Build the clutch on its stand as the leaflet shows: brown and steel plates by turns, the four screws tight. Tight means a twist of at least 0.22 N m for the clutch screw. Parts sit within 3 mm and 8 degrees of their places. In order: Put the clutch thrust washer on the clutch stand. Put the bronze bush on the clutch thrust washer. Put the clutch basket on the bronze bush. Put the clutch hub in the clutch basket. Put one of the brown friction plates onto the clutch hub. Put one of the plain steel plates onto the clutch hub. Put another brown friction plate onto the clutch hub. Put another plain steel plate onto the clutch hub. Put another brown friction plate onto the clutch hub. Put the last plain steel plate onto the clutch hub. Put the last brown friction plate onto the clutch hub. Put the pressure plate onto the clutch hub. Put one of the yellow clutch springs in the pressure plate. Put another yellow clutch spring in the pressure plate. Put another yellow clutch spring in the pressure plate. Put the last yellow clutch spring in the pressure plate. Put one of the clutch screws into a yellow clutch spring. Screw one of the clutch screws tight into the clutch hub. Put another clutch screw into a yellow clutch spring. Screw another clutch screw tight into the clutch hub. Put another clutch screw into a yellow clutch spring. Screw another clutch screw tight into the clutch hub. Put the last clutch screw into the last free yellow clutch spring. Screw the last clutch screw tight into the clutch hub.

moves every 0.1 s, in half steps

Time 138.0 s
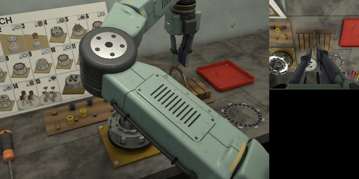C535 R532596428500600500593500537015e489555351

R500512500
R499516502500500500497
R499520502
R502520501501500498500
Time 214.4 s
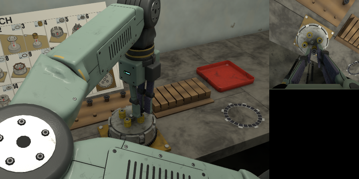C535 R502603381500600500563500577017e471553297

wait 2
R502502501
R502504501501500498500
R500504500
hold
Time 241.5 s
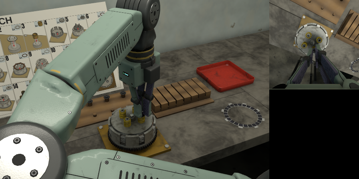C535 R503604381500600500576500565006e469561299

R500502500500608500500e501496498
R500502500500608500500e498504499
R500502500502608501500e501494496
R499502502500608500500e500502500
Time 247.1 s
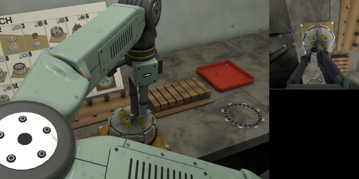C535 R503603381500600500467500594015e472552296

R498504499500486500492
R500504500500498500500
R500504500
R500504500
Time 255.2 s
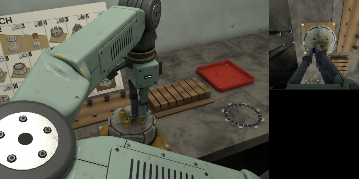C535 R503604380500600500465500594008e472552296

hold
hold
R500502500
hold
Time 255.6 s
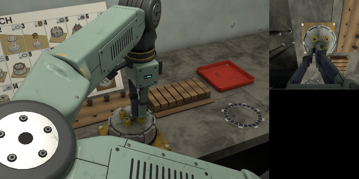C535 R503604380500600500464500593007e472551296

hold
R500502500500524500500
R499502502500552500500
R499502502498580499500e484542511
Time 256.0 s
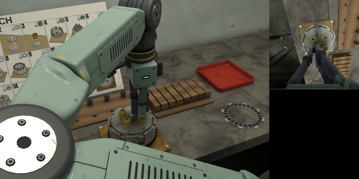C535 R503604380500600500482500598006e471553296

R500502500498598499500
R500502500500606500500
R500502500501608498500e495514503
R499502502500608500500
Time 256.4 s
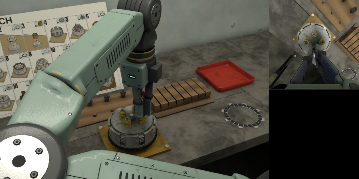C535 R503604380500600500553500585006e469561298

R499502502500610500500e500498500
R499502502500610500500
R499500502500606500500e503494499
R499502502500608500500e500498500
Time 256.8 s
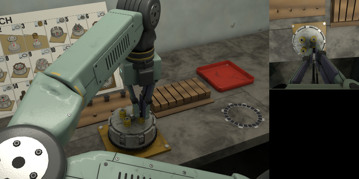C535 R503604381500600500598500520006e469561299

R499502502500604500500e503490497
R502500501500462500500e500498500
hold
hold
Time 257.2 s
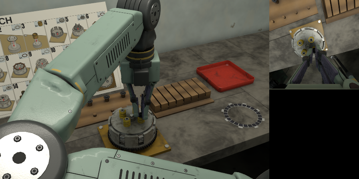C535 R503604381500600500599500513007e469561299

hold
hold
hold
hold
R502502501
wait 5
R500502500501504498500
R500502500501508498500
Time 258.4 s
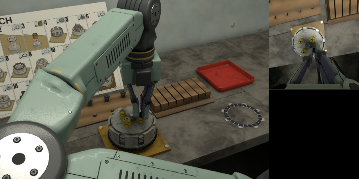C535 R503604381500600500599500516006e469561299

R502502501500510500500
R502502501500512500500
R502502501500512500500
R502502501500510500500
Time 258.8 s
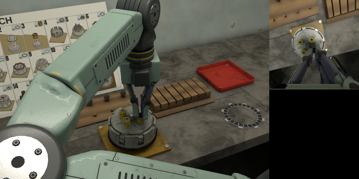C535 R502604380500600500600500509007e468562299

R502502501500508500500
R502502501500506500500
R502502501500506500500
R502502501500506500500
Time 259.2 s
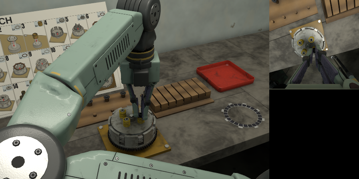C535 R502604380500600500600500505007e468562299

hold
R502502501500506500500
hold
R502502501500506500500
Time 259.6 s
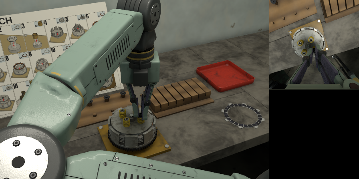C535 R503604380500600500600500503007e468562299

Re503496499
R502502501501506498500
Re503492497
R502502501500506500500
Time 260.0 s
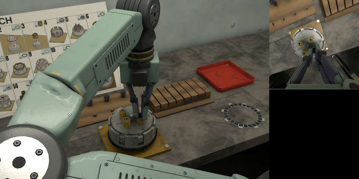C535 R502604380500600500600500501007e469561298

R502502501500508500500e503488497
R502502501500510500500e504486495
R502502501500510500500
R502502501500512500500
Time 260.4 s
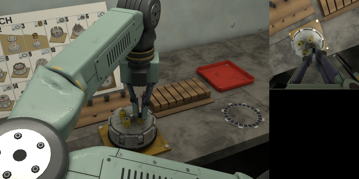C535 R503604380500600500600500495007e469559298

R502502501501512498500
R502502501501512498500
R502502501500510500500
R502502501500510500500
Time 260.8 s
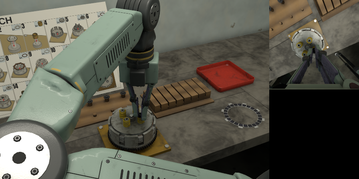C535 R503604380500600500599500488007e469560298

R502502501500512500500
R501502503500512500500
R501502503500512500500
R501502503500510500500
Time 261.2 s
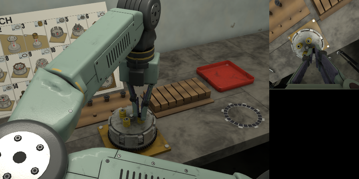C535 R503604381500600500598500481008e469560299

R502502501501510498500
R500502500501512498500
R500502500501512498500
R502502501500510500500
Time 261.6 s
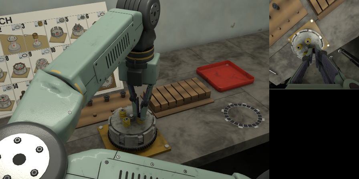C535 R503604381500600500597500474008e469561299

R502502501500510500500
R502502501500510500500
hold
R500502500
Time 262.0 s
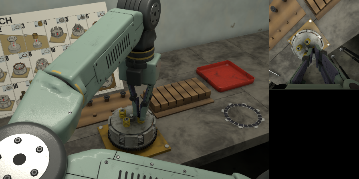C535 R503604381500600499595500469008e468562299

hold
hold
R500500500502502501514
R500498500502500501518
R500496500500486500500
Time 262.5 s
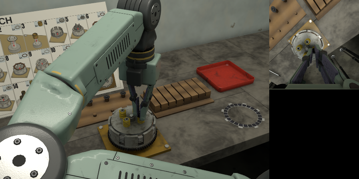C535 R503604381500600500595500470008e468562299

R500494500500470500500
R501494498500456500500
R501496498500450500500
R500500500500458500500
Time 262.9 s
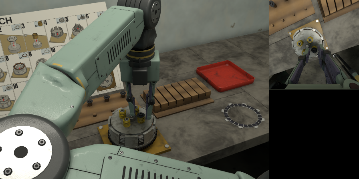C535 R503603380500600500600500502028e470558298

R499502502500472500500
R500500500500486500500
hold
hold
hold
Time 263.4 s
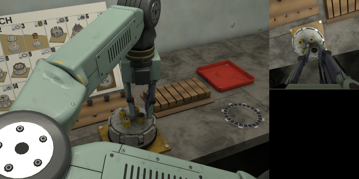C535 R503603381500600500599500511027e470556297

R500502500500500500497
R500504500
R500506500
R500506500
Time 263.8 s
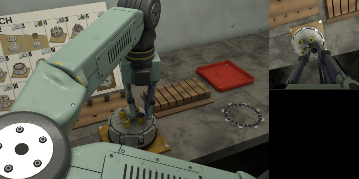C535 R503604381500600500599500511024e470556297

hold
hold
R500500500500500500476
hold
hold
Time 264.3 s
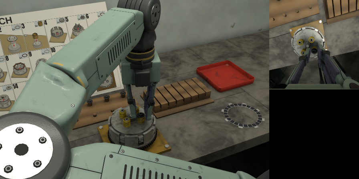C535 R503605381500600500599500511019e470557297

hold
hold
hold
hold
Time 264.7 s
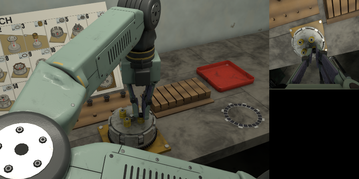C535 R503604381500600500599500512007e470556297

hold
R500504500
hold
hold
hold
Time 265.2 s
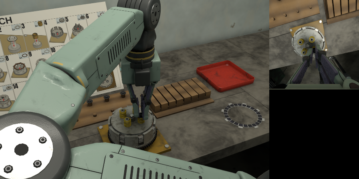C535 R503604380500600500599500512007e470556297

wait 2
R500502500500502500519
R500500500500504500500
R500500500500518500500
R502500501500534500500
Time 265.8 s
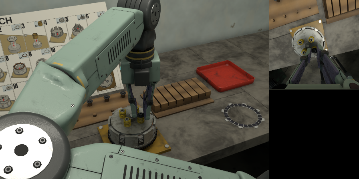C535 R503604380500600500600500506022e470557297

R500500500500542500500
R499500502500540500500
R500500500500524500500
R500500500
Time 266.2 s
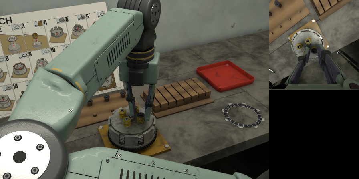C535 R503604381500600500598500480026e469560299

hold
hold
hold
R500502500
R500504500
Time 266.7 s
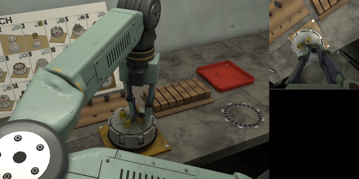C535 R503604381500600500598500480026e469560299

R500504500
R501504498
R500504500
R500504500
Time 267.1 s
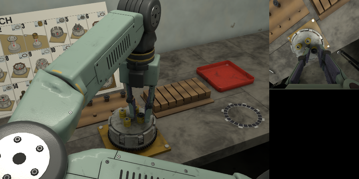C535 R503605381500600500598500480026e469560298

hold
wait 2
R499502502
R499504502500500500484
hold
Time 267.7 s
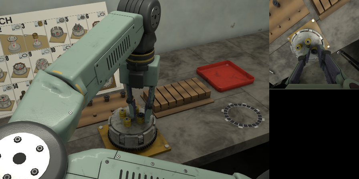C535 R503606381500600500598500480024e469561299

hold
hold
hold
hold
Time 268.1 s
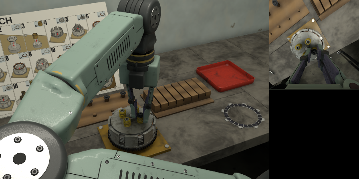C535 R503606381500600500598500480018e469561299

hold
hold
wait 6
R500500500500504500500
R500500500500506500500
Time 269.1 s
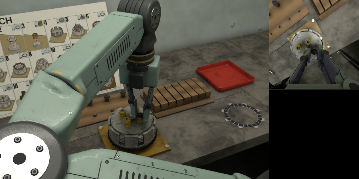C535 R503606381500600500598500479017e469561299

R499500502500506500500
R499500502500508500500
R499500502501510498500
R500498500500508500500
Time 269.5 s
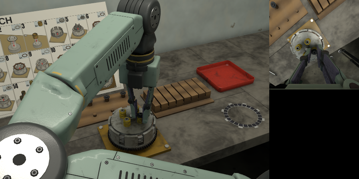C535 R503606381500600499597500475017e468562299

R500498500502506501500
R500498500502506501500
hold
R499498502500504500500
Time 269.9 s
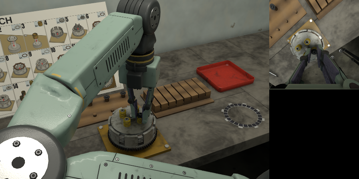C535 R503606380500600500596500472017e468562298

hold
R501498503500504500500
R502500501500506500500
R500500500500508500500
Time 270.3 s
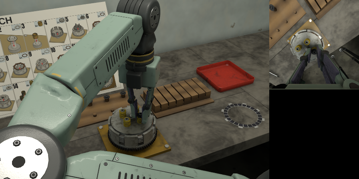C535 R503606380500600500595500469017e468562299

R499500502500508500500
R501498503500508500500
hold
R501498503502504501500
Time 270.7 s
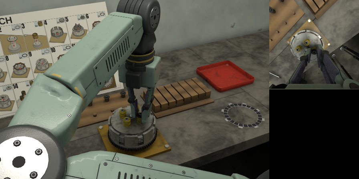C535 R503606380500600499594500466017e468563299

R500498500502504501500
hold
R501498503500504500500
R501498503500506500500
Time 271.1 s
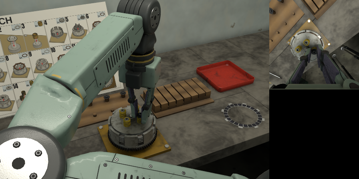C535 R503606380500600500593500464017e468563299

R501498503500506500500
R500498500500508500500
R500498500501508498500e501496496
R501500503503508499500e504488495
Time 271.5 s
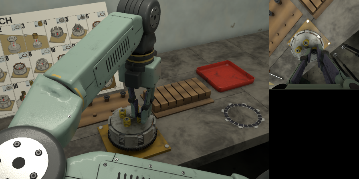C535 R503606380500600499591499460017e468563299

R501500503502508501500e506482496
R502498501500508500500e506482496
R500498500500508500500
R500498500500508500500
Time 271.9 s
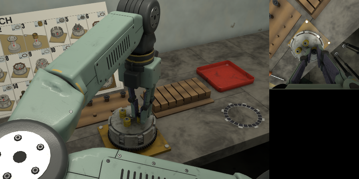C535 R503606380500600500589500455017e469560298

R500498500500508500500
R500498500500508500500
R500498500500506500500
R500498500500506500500
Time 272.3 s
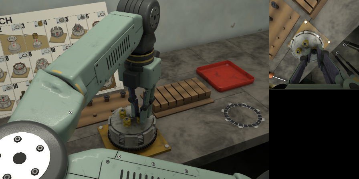C535 R503606380500600500587500451017e469560298

hold
hold
R500498500500504500500
hold
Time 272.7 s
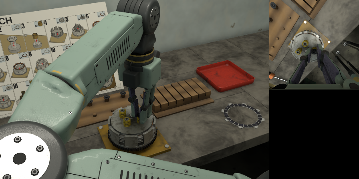C535 R503606380500600500586500450017e469560298

R500500500500504500500
hold
R502500501500504500500
hold
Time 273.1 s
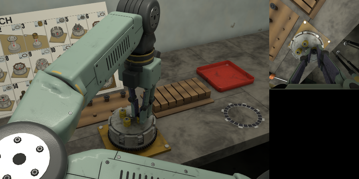C535 R503606380500600500586500448017e469560298

R501500503500504500500
R499500502500504500500
R499500502502504501500
R500500500502504501500
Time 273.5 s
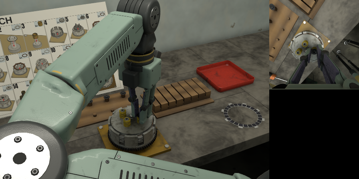C535 R503606380500600500585500447017e469561298

R499500502500504500500
R499498502500504500500
R499498502500504500500
R499498502502506501500
